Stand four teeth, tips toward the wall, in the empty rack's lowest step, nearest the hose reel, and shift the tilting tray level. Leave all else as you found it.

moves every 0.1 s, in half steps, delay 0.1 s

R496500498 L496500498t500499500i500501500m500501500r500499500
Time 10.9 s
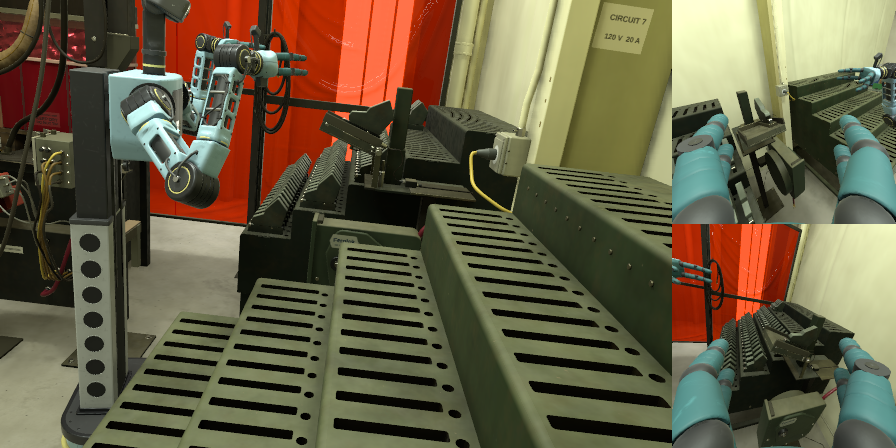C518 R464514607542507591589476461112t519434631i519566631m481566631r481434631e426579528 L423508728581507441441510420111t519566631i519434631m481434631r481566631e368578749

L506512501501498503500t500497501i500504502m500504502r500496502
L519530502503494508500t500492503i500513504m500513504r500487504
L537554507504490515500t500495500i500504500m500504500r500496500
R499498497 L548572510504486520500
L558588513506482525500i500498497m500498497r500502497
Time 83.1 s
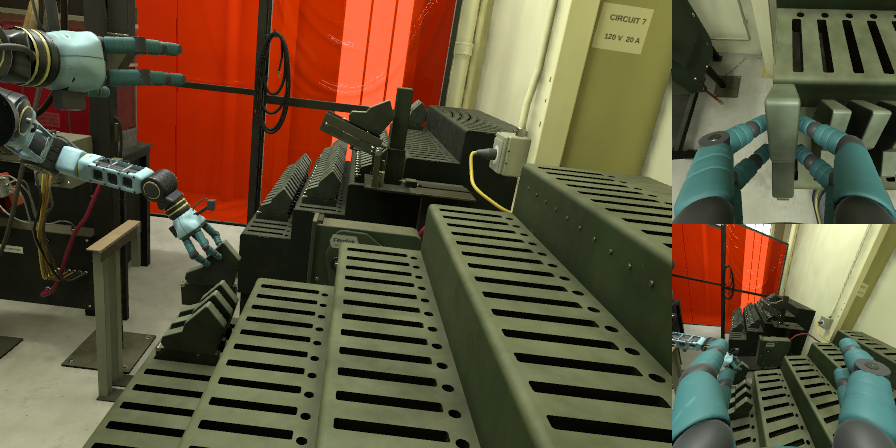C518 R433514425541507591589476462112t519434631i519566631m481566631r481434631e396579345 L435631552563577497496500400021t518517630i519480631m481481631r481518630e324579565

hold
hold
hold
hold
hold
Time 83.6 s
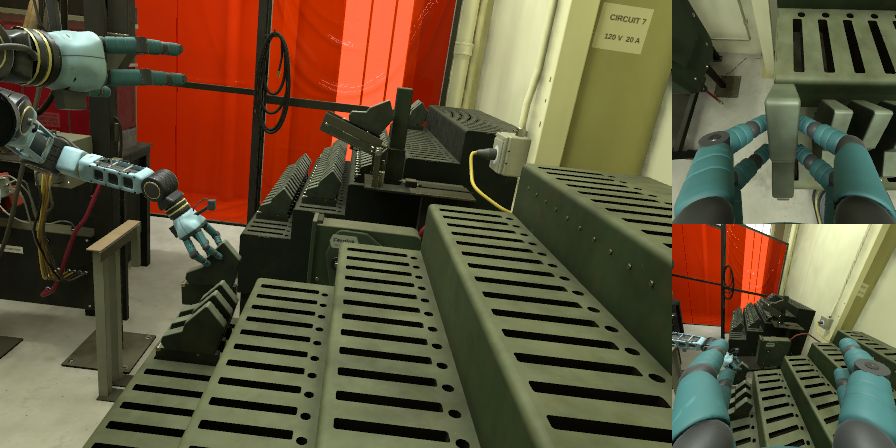C518 R433514425541507591589476462112t519434631i519566631m481566631r481434631e396579345 L435631552564577497495500400021t518517630i519480631m481481631r481518630e324579565

hold
hold
hold
L494478479502500501500
L500478464503500504500
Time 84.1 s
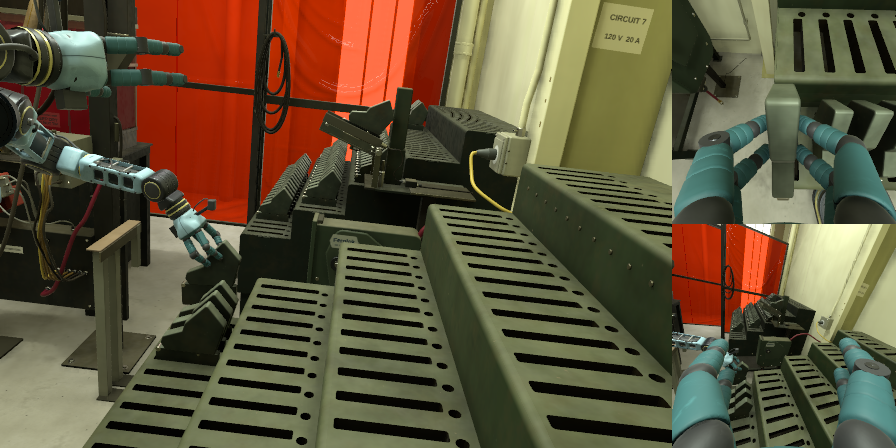C518 R433514425541507591589476462112t519434631i519566631m481566631r481434631e396579345 L435631552563577497496500400021t518518630i519480631m481480631r481518630e324579565

L504484455502502505500
L506490456503502504500
L501496470
L497498483
L492494494500500500500
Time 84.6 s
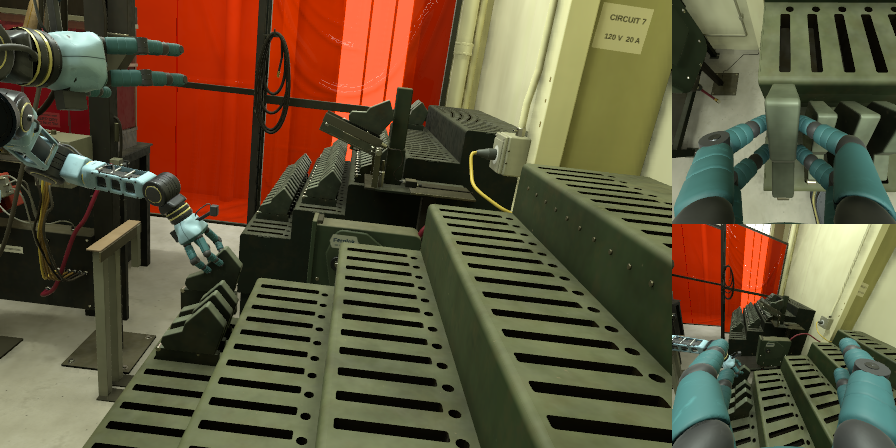C518 R434514425541507591589476462112t519434631i519566631m481566631r481434631e396579345 L437633545561579498495501400021t518517630i519480631m481481631r481518630e328584562

hold
hold
hold
hold
hold
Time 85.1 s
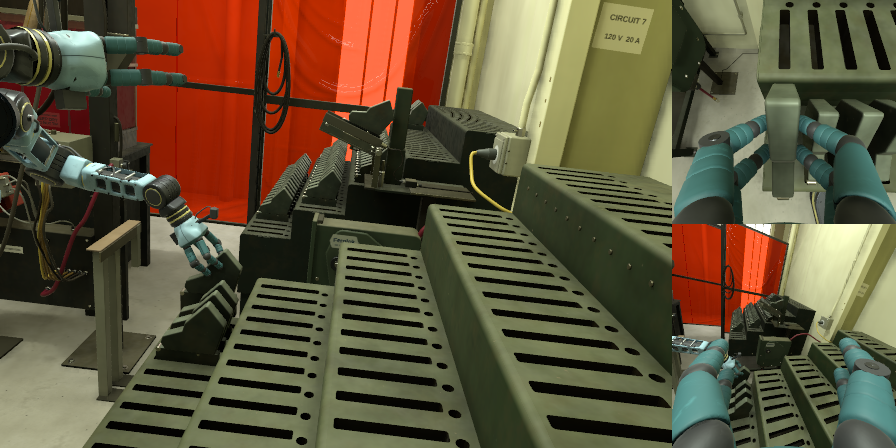C518 R433514425541507591589476462112t519434631i519566631m481566631r481434631e396579345 L437634545561579497495501400021t518517630i519480631m481481631r481518630e328584562

hold
L491478496
hold
L492478494
hold
L492480494
hold
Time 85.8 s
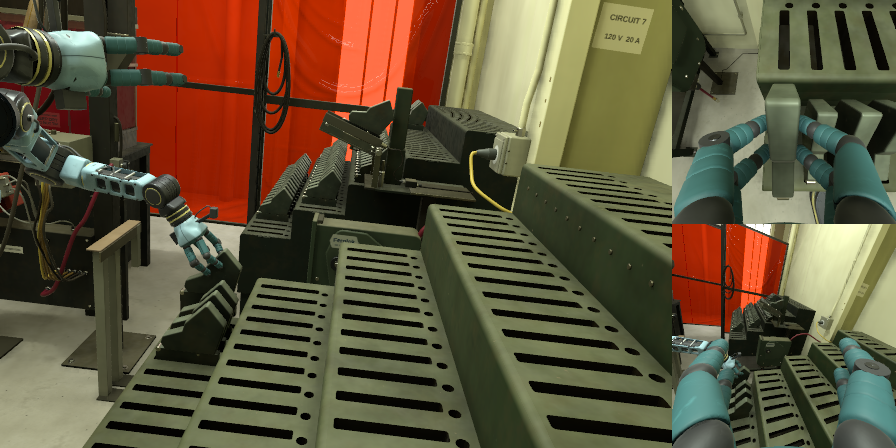C518 R433514425541507591589476462112t519434631i519566631m481566631r481434631e396579345 L437634545561579497495501400021t518517630i519480631m481481631r481518630e328584562

hold
L493494497
L495510496
L494520495
L494516495
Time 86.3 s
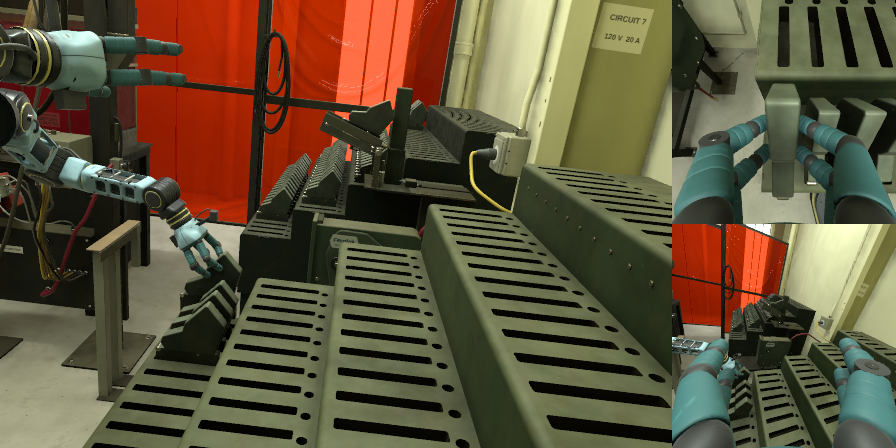C518 R433514425541507591589476462112t519434631i519566631m481566631r481434631e396579345 L437638544561579497495501400021t518517630i519480631m481481631r481518630e328586561

L491508496
L486504497
L486500497
L488498497
L491494496
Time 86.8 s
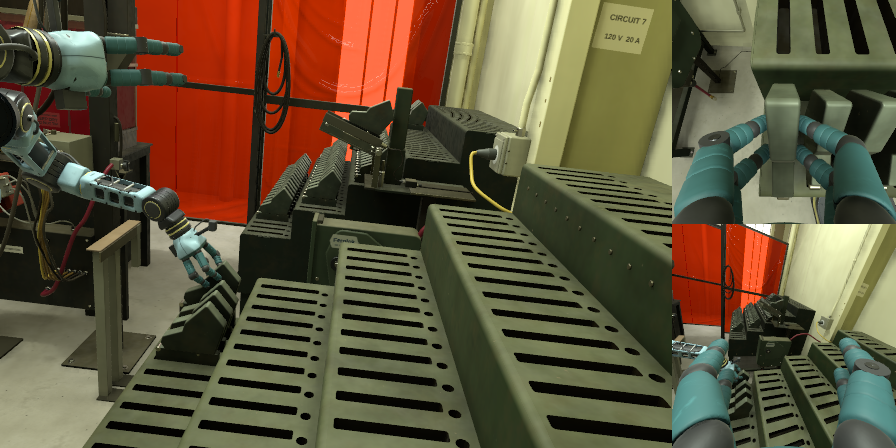C518 R433514425541507591589476462112t519434631i519566631m481566631r481434631e396579345 L436643545561579497495501400021t518517630i519480631m481481631r481518630e328588560

hold
hold
hold
L495488496502500501500
L497496496
L500504496501500503500
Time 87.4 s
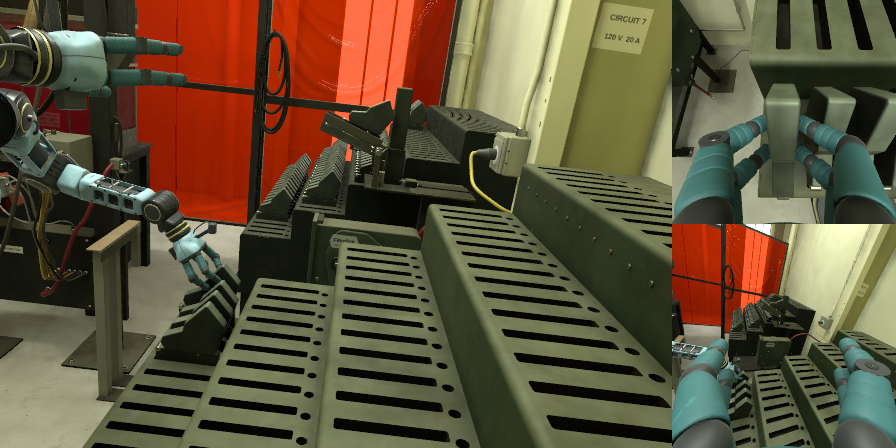C518 R433514425541507591589476462112t519434631i519566631m481566631r481434631e396579345 L437644545560580498495501400021t518517630i519480631m481481631r481518630e328589559

L502506496501500503500
L502504496501500503500
L504516497501500503500t500478489i500534481m500534481r500468481
Lt500492498i500513496m500513496r500488496
L495500497t500501500i500499500m500499500r500501500
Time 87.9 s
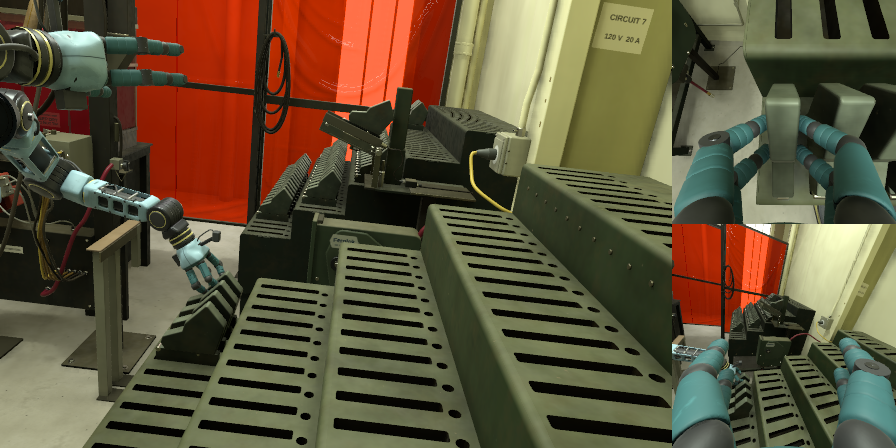C518 R433514425541507591589476462112t519434631i519566631m481566631r481434631e396579345 L439649545559581498495501400021t518518630i519480631m481480631r481518630e331591557

Lt500503500i500497500m500497500r500503500
L492496498t500505500i500496500m500496500r500505500
L483484498
L474468499
L463448502t500502500r500502500e472458531
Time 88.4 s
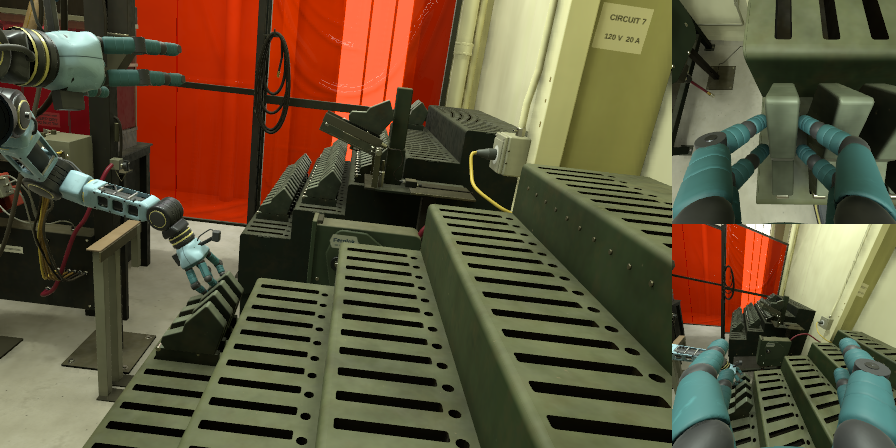C518 R433514425541507591589476462112t519434631i519566631m481566631r481434631e396579345 L437646544559581498495501400031t518523630i519475631m481475631r481523631e330590558

L462432504t500502500m500499500r500502500
L481412511501498498500i500499500
L511398519500496496500t500502501
L539388525501494494500m500499500r500501500
L558386528500494491500
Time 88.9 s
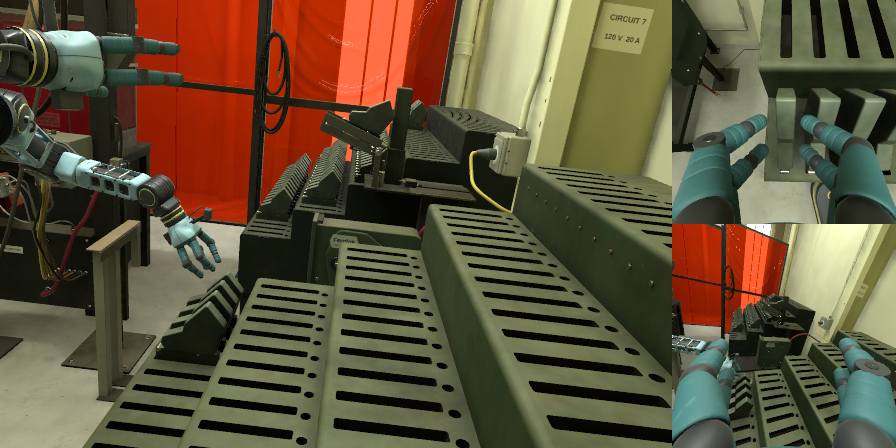C518 R433514425541507591589476462112t519434631i519566631m481566631r481434631e396579345 L435628547560580500497502400035t518526631i519474631m481475631r481525631e327580564

L564386529500492491500
L567384531500492491500
L567384531500492491500
L567384531501494489500
L566384530501494489500
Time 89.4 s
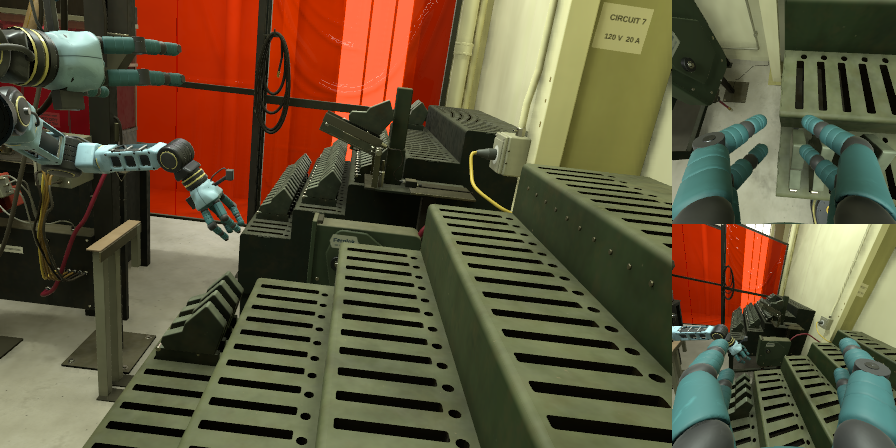C518 R433514425541507591589476462112t519434631i519566631m481566631r481434631e396579345 L449606553565576503502502400035t518526631i519474631m481474631r481526631e341579565

L566384530501492489500
L566384530501492489500
L566384530501492489500
L566384530501492489500
L566384530501492489500
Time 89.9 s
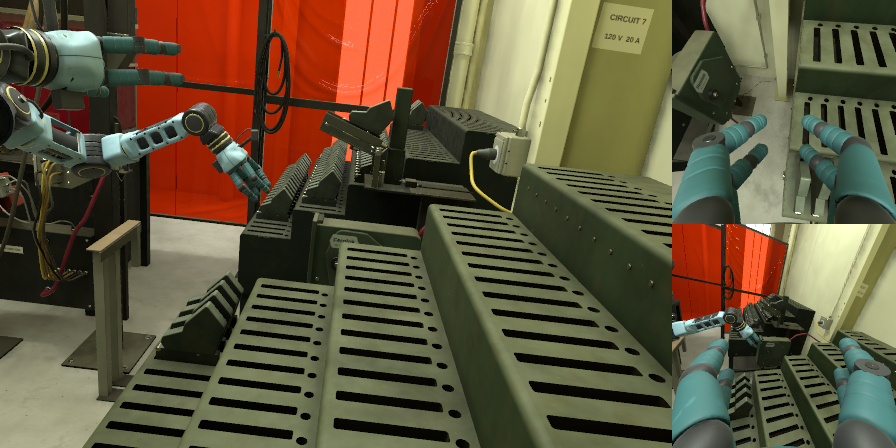C518 R433514425541507591589476462112t519434631i519566631m481566631r481434631e396579345 L463581560569572506507501400035t518526631i519474631m481474631r481526631e359575563

L567384531501492489500
L566384530503492490500
L566386530503492490500
L564388529503492490500
L560394527501492489500
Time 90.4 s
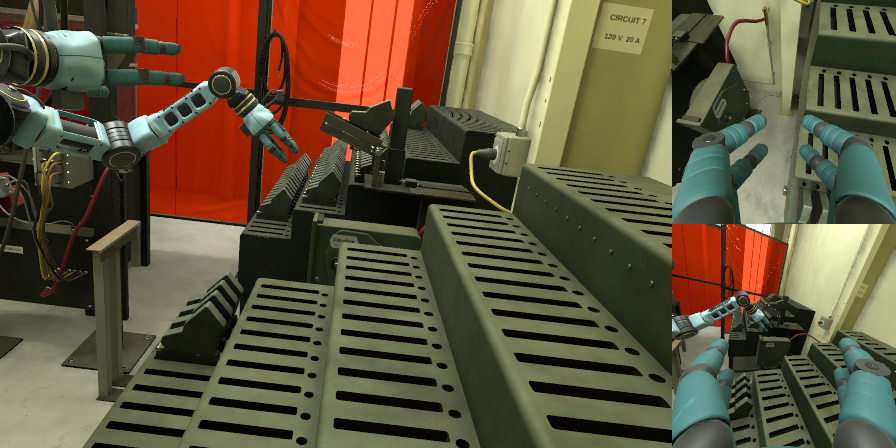C518 R433514425541507591589476462112t519434631i519566631m481566631r481434631e396579345 L478557567573567510513501401035t518526631i519474631m481474631r481526631e378563557

L553404524503492490500
L542422518503494490500
L532440516502494492500
L526452515
L523458513501496494500
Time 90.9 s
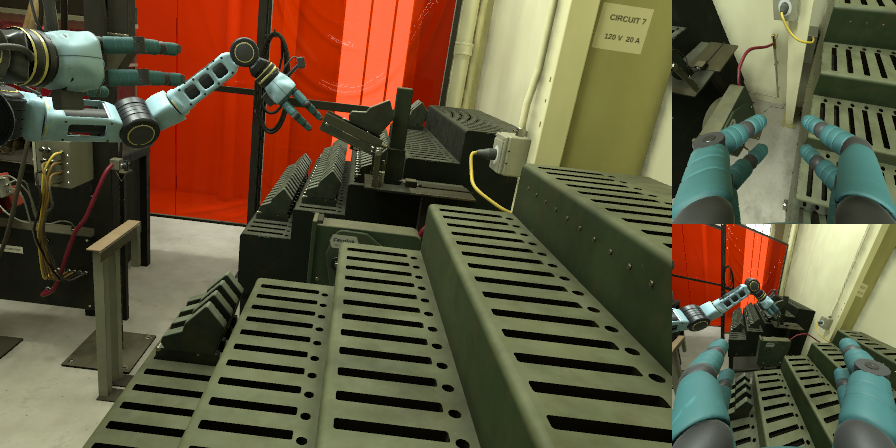C518 R433514425541507591589476462112t519434631i519566631m481566631r481434631e396579345 L489539572576563513517500401035t518526631i519474631m481474631r481526631e387548550

L515472510
L507486503
hold
hold
hold
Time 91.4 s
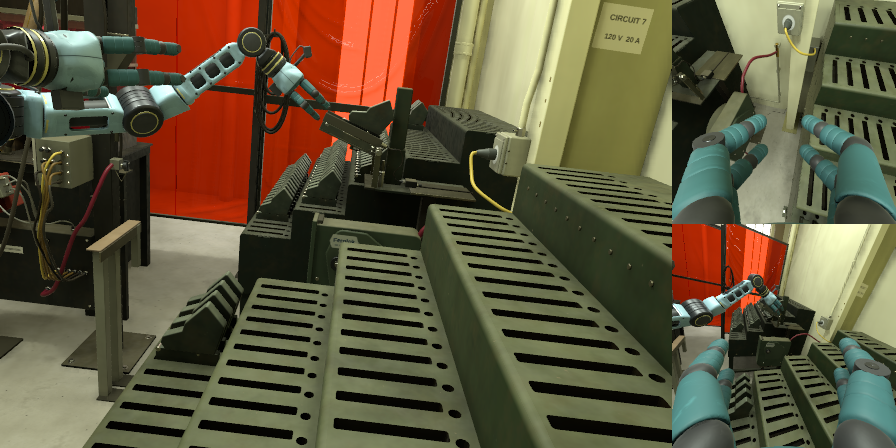C518 R433514425541507591589476462112t519434631i519566631m481566631r481434631e396579345 L492534574577562514518500402035t518526631i519474631m481474631r481526631e389544548

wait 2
L496502503
L498502504
hold
L497500501
hold
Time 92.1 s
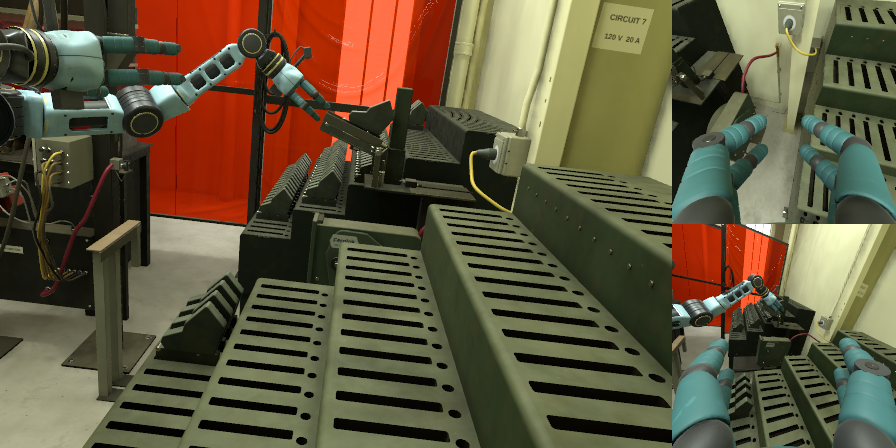C518 R433514425541507591589476462112t519434631i519566631m481566631r481434631e396579345 L492535574577562514518500402035t518526631i519474631m481474631r481526631e389544548

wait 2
B500502500
B502507500
B504514500
B506523501
B507531501
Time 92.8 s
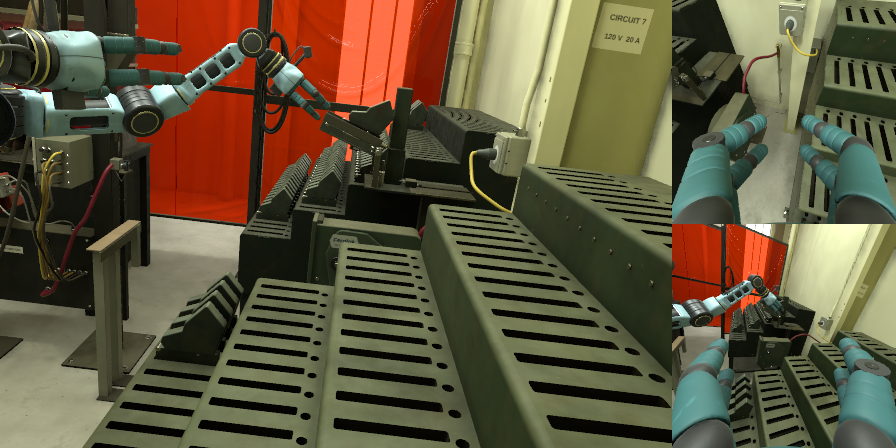C518 R433514427541507591589476462112t519434631i519566631m481566631r481434631e397579351 L492534577577562515518501402035t518526631i519474631m481474631r481526631e389544553

B510538502
B511544502
B513551502
B514556501
B516561502
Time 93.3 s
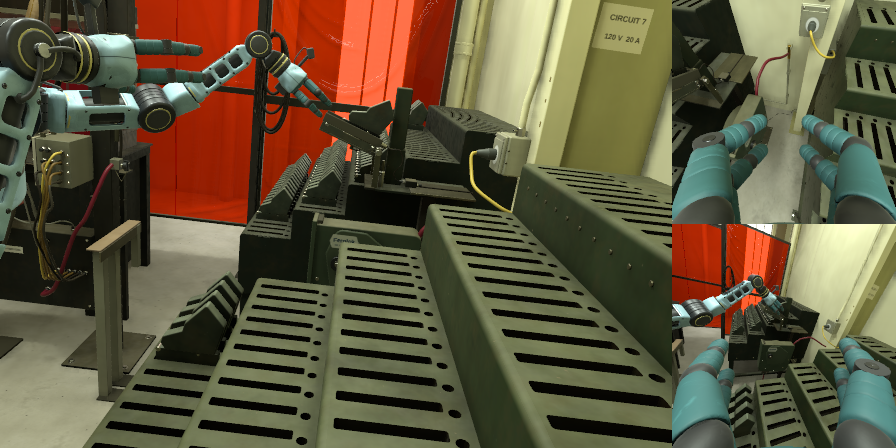C518 R435514451540507591590476462112t519434631i519566631m481566631r481434631e399579375 L493535601577562515519501402035t518526631i519474631m481474631r481526631e391544578

B516564502
B517568503
B517570503
B518571503
B518570502
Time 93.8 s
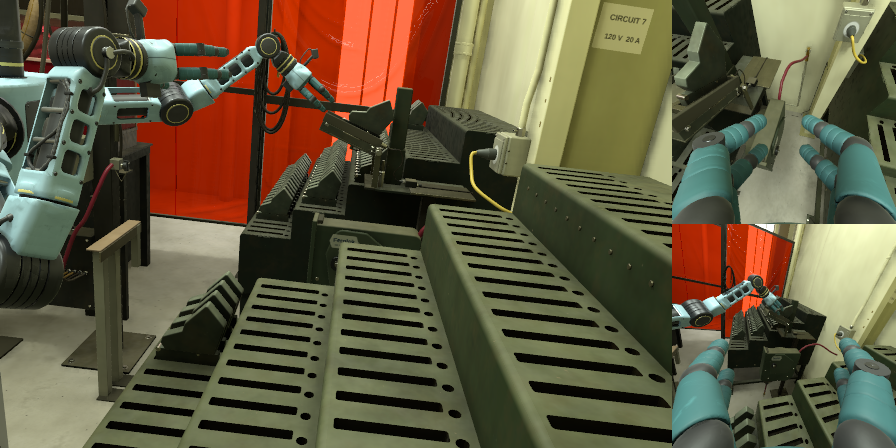C518 R438514488539507592590476463112t519434631i519566631m481566631r481434631e402579412 L495535638577562516520500402035t518526631i519474631m481474631r481526631e392544614

B518570502
B517568502
B516566502
B515562502
B515558502
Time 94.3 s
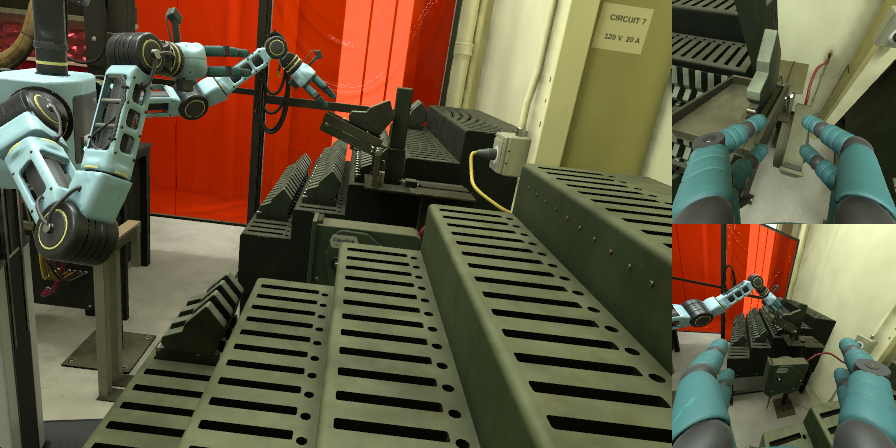C518 R440514525539507592590476464112t519434631i519566631m481566631r481434631e405579448 L496535676577562516520500402035t518526631i519474631m481474631r481526631e393544650

B514553502
B512547502
B510540502
B508533501
B506526501
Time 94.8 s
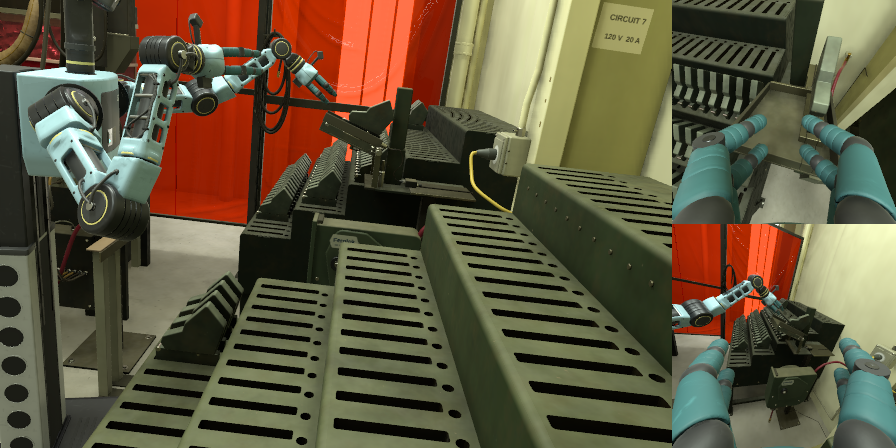C518 R442514553538507592590476464112t519434631i519566631m481566631r481434631e407579472 L497535704577562517521500402035t518526631i519474631m481474631r481526631e394544674

B504518500
B503509500
hold
hold
hold
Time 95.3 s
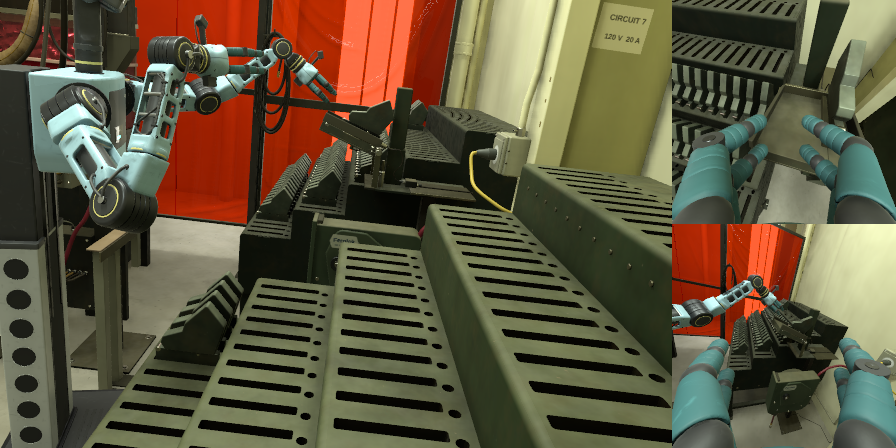C518 R442514558538507592590476464112t519434631i519566631m481566631r481434631e407579477 L497535709577562517521500402035t518526631i519474631m481474631r481526631e394544679

hold
hold
hold
hold
hold
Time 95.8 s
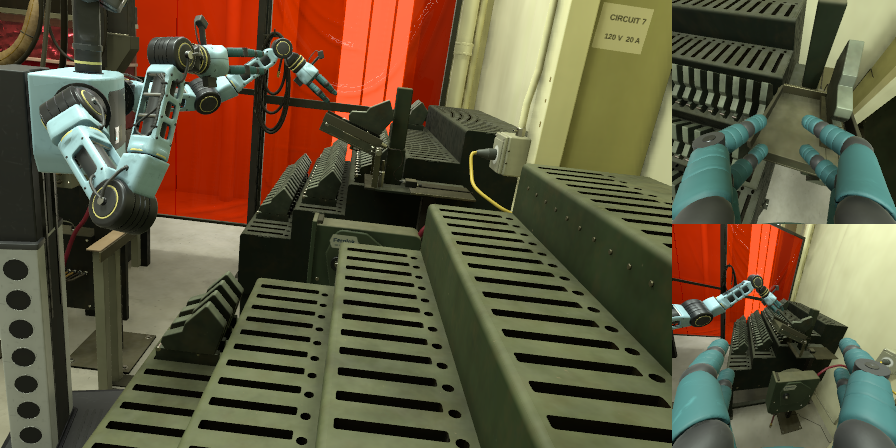C518 R442514558538507592590476464112t519434631i519566631m481566631r481434631e407579477 L497535709577562517521500402035t518526631i519474631m481474631r481526631e394544679

hold
hold
hold
L506512496
L516526494
